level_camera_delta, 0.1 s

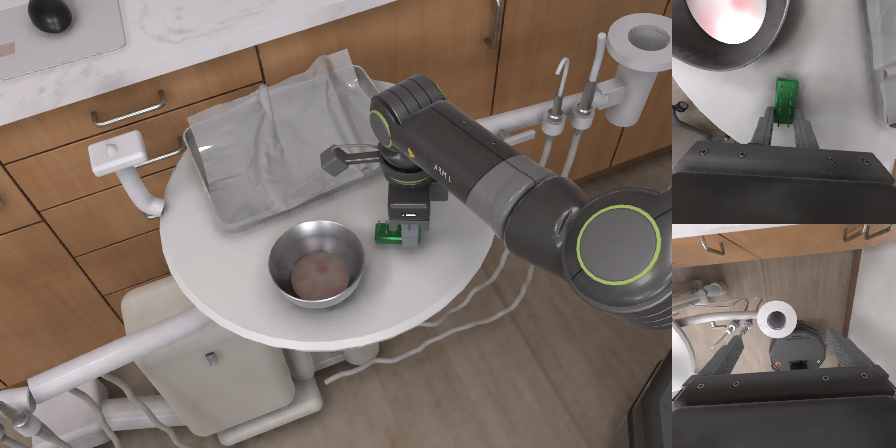R 422 513 901, 0 100 0, 94 0 34, 110. L 26 725 506, 0 100 0, 8 0 100, 25. Camera 746, -8 81 58, 100 10 0

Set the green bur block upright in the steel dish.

R500500500500500500500 L500499500500500500491
